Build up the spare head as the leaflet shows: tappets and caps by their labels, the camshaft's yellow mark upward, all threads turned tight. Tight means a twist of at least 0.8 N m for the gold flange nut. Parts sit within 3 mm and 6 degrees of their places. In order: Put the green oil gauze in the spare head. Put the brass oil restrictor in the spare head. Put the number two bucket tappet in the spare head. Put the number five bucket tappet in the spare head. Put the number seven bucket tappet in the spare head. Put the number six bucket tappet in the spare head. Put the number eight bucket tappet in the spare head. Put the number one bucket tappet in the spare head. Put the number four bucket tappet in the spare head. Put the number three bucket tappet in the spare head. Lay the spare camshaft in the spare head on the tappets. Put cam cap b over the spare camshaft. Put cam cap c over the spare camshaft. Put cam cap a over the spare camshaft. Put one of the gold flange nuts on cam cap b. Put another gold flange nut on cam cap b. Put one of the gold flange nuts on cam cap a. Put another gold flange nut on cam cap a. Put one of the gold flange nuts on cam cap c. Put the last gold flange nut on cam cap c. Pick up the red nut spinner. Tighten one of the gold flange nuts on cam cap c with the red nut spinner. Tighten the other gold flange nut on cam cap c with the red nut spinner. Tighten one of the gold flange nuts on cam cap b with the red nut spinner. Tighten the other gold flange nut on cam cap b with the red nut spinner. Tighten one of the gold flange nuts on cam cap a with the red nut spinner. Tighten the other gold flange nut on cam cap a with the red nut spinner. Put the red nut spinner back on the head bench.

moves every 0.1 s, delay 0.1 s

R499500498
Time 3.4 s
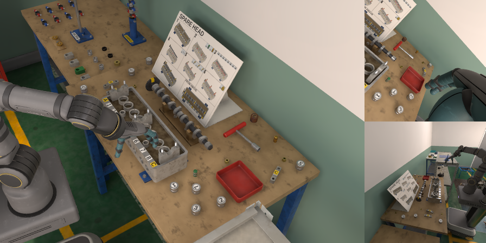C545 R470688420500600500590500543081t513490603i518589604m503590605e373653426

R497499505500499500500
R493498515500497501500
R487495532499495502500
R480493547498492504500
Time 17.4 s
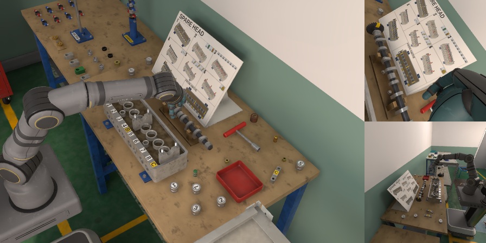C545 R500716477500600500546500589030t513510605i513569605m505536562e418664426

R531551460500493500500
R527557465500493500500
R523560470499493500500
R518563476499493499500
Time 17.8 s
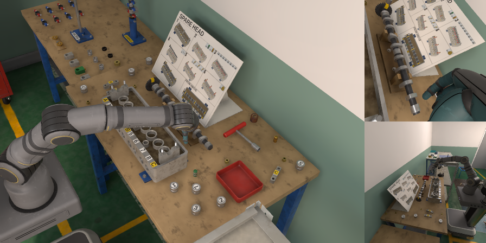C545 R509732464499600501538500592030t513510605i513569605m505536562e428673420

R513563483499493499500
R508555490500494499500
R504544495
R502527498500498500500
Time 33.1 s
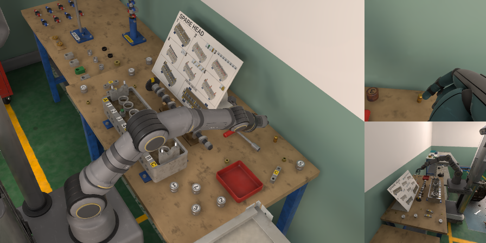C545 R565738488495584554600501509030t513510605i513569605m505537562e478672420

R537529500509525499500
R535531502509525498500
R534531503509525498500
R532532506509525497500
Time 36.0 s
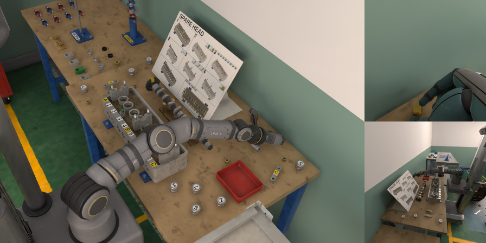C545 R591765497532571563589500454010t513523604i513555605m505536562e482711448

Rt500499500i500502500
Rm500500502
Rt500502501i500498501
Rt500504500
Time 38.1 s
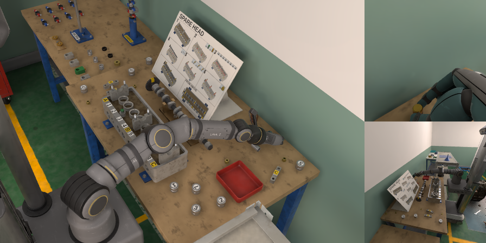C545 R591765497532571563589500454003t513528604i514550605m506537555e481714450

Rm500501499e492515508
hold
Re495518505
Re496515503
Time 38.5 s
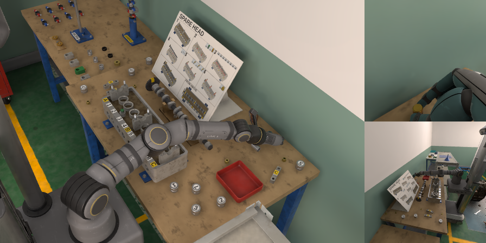C545 R591765497532571563589500454003t513528604i514550605m506538553e479717451

Re495527505
Re495531504
R500500500
R500499500500500500500
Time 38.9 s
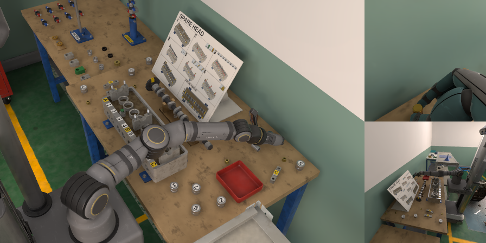C545 R591765497533571563589500454003t513528604i514550605m506538553e479719452

hold
hold
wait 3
Rt502509498i500492498m500500499
hold
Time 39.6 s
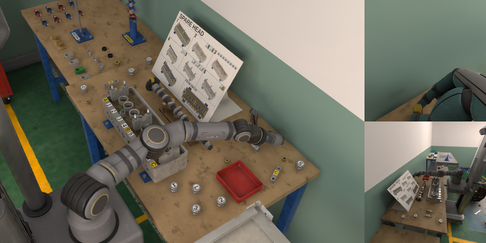C545 R591765497533571563589500454003t513528604i514550605m506538553e479719452

hold
Re511475489
Re513472487
Re514471485
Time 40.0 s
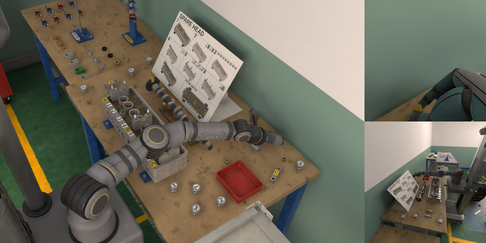C545 R591765496533571562588500453003t515528604i513550606m506538552e480716450

hold
Re508487490
hold
Rt499508498i502491497e508491490
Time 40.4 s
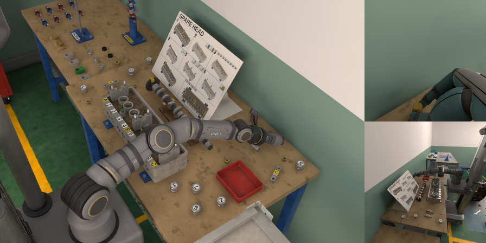C545 R591765497533571562589500454003t515528604i513550606m506538552e483711447

hold
Re508493490
hold
hold
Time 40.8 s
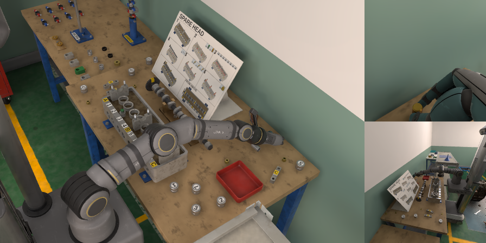C545 R591765497533571563589500454003t513528605i514549606m506538552e485709444

hold
hold
hold
hold
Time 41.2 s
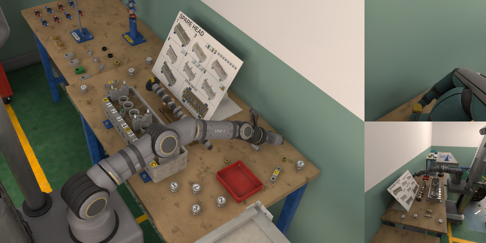C545 R591765497533571563589500454003t513528605i514549606m506538552e485708444

R498492496
R495485491
R486482477
R476485461
R467492448
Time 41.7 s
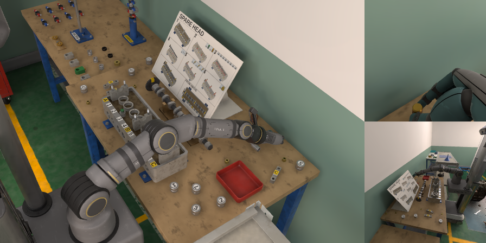C545 R589761493533571563589500454003t513528605i514549606m506538552e482698444

R463499442
R465507445
R471512455e484477497
R481515470
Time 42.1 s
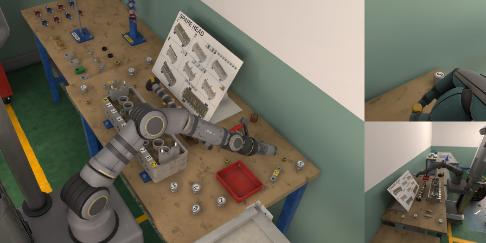C545 R578760477533571563589500454003t513528605i514549606m506538552e475684443

R489514484
R496510493
hold
hold
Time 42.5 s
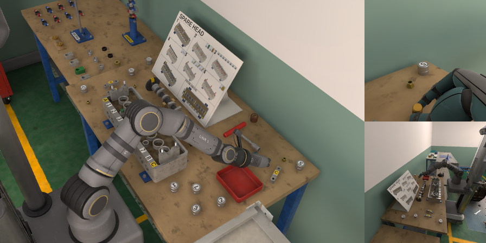C545 R574764471533571563589500454003t513528605i514549606m506538552e474684443

R500500499
hold
hold
Rt501507498i500494498
Rt500502499i500498499
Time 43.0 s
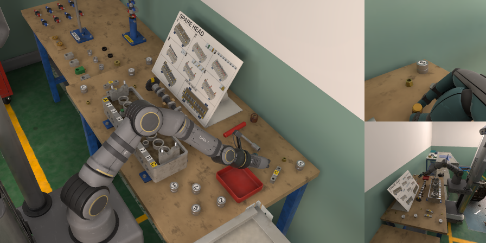C545 R574765471533571563589500454003t513528605i514549606m506538552e474684443

Rt500499500i500501500
Rt500498500
Rt500498500i500502500
Rt500498500i500502500
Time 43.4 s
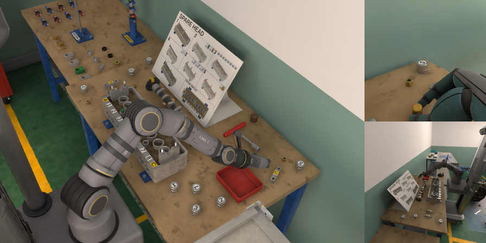C545 R574765471533571563589500454006t513526605i514551606m506538552e474684443

Rt500495500i500506500m500500501
Rt500490500i500511500m500500502
Rt500486500i499515500m500498506
Ri499513500m500498507
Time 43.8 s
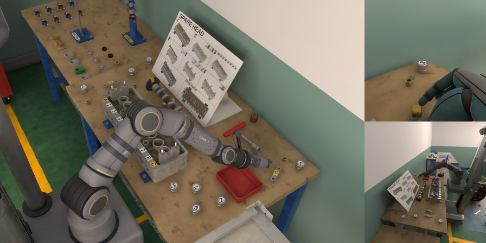C545 R574765471533571563589500454019t513517605i513561606m506537555e474684443

Rm500499506
Rm500501505
hold
hold
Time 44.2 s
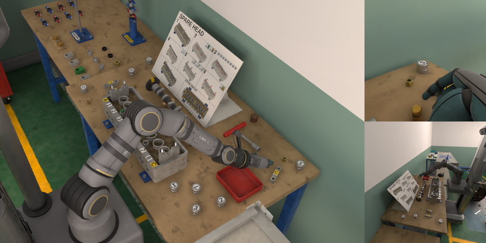C545 R574765471533571563589500454030t513510605i513569606m506536561e474684443

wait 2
R500498500
R500492500
R500486500499499500500
R501485500495492502500
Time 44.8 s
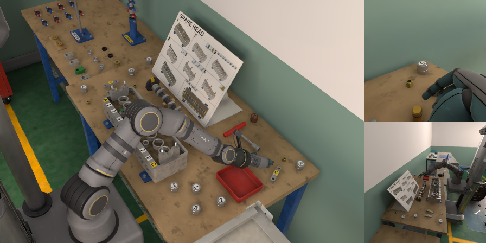C545 R574764471533571563589500454030t513510605i513569606m506537562e474684443

R502489500489485505500
R503491500485478506500
R503491500482474505500
R504487501480472503500
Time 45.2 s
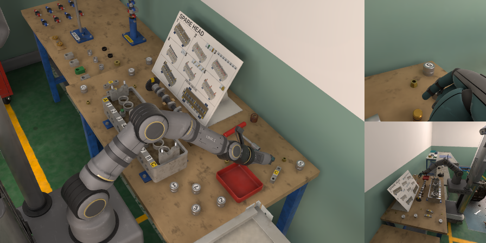C545 R573762471516581557596501472030t513510605i513569606m506537562e481679428

R505485501478470502500e533512431
R505483501477469500500
R504485501477468499500
R502488502477467497500
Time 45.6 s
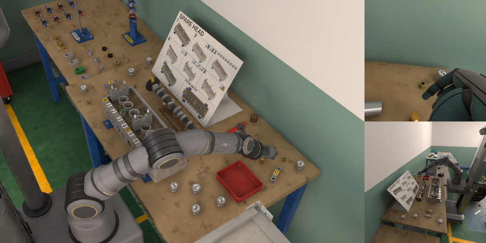C545 R574759472501592540600499499030t513510605i513569606m506537562e488681413

R502491503478467496500
R501492503478468494500
R500493504479469492500
R500496503482474492500
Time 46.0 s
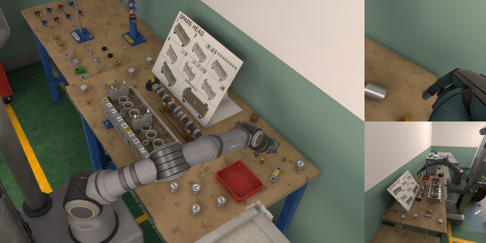C545 R574756472496599512593499538030t513510605i513569606m506537562e493688408

R499501503487480494500
R500503502492488496500
hold
hold
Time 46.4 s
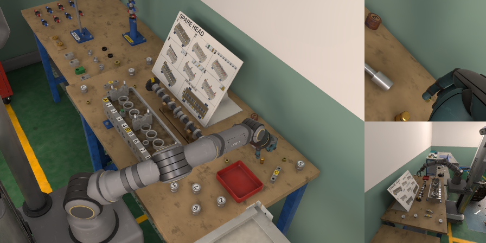C545 R574756472500600501585500553030t513510605i513569606m506537562e494690408

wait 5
R499500501
hold
hold
R500499500
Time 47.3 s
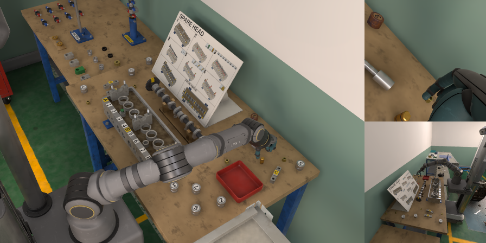C545 R574756472500600500584500554030t513510605i513569606m506537562e494690409

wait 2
R501509500t500504500i500497500
R501517500t500510500i500492500
R501523500t500512500i500489500
R500522499t500502500i500496500
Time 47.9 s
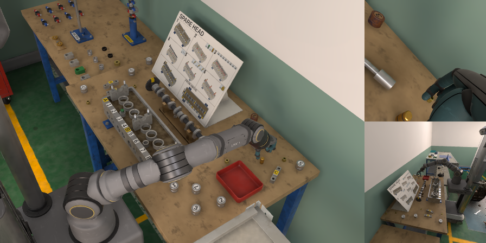C545 R574758472500600500584500554026t513513605i513566606m506537562e494691409

R500516499t500506499i501493499m500500499
R500509499t500501500i500496500m499500500
Rt500502499i500496499
Rt500505499i500494499m500500499
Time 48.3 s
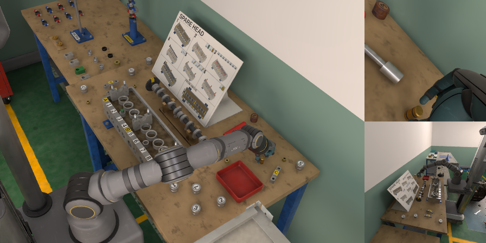C545 R574764472500600500584500554014t513521605i513557606m505537562e495693410

Rt500501500i500498500m500500501
Rt500504499i500496499m500500499
Rt500500501i500500501m500500501
Rt500503500i500496500
hold
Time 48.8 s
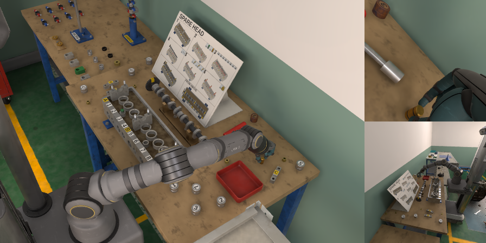C545 R574764472500600500584500554009t513524604i513554605m505537562e495693410

Rt499504500i500495500
Rt499504500i500495500
Ri500497500
R500500500t501502500i501497499
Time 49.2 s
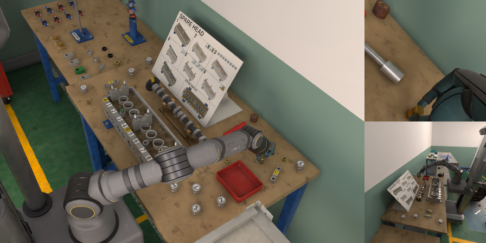C545 R574764472500600500584500554005t513526604i513550606m505537562e495693410

Rt501506498i501493497m500500497
hold
Rt501508498i501492498
Rm500500497
